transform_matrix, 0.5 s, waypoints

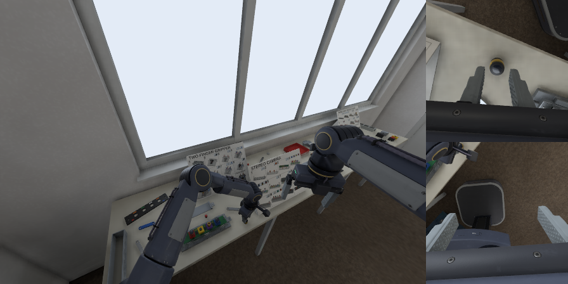R 400 -198 428, 0 0 -100, 0 -100 0, 110. L 516 -60 47, -1 0 -100, -83 55 1, 33. Base. Camera 60 20 831, 81 20 -55, 24 -97 0
right matrix: 1.000 0.000 -0.002 0.400 0.000 -1.000 0.000 -0.198 -0.002 0.000 -1.000 0.428; gripper: 0.110
left matrix: -0.553 -0.833 -0.009 0.516 -0.833 0.553 0.003 -0.060 0.003 0.009 -1.000 0.047; gripper: 0.033
base: 0.000 0.000 0.000

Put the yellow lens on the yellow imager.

right matrix: 1.000 0.000 -0.003 0.400 0.000 -1.000 0.000 -0.198 -0.003 0.000 -1.000 0.428
left matrix: -0.554 -0.833 -0.006 0.516 -0.833 0.554 0.002 -0.060 0.002 0.006 -1.000 0.019
